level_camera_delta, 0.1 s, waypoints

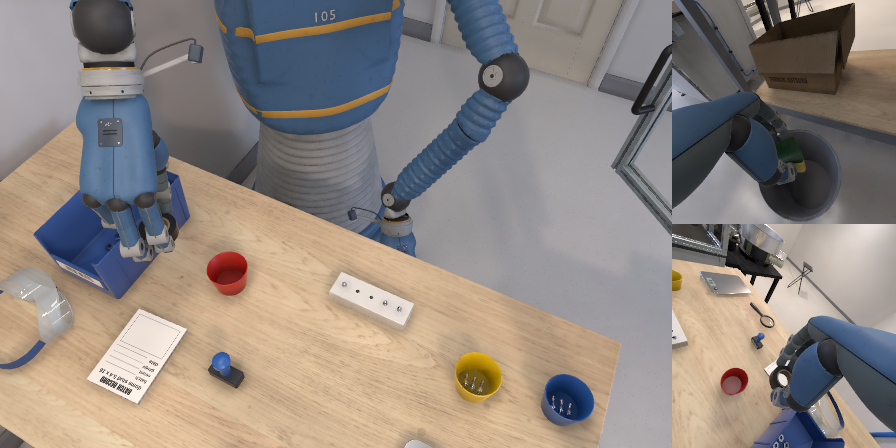R -293 707 545, 0 100 0, 4 0 -100, 51, tips 27 32 198, 42 108 200, 11 111 199, -19 69 90. L 124 1386 806, -21 98 -1, -35 -6 93, 59, tips 26 -34 199, 42 -119 200, 11 -119 200, -18 -65 105. Camera 1761, 0 79 61, 100 0 0

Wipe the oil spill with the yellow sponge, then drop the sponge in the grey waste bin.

R501500500500500500486t501518497i499492498m500492497r500500500 L500500501500500500484t501494499i500502500m500503500r500500499
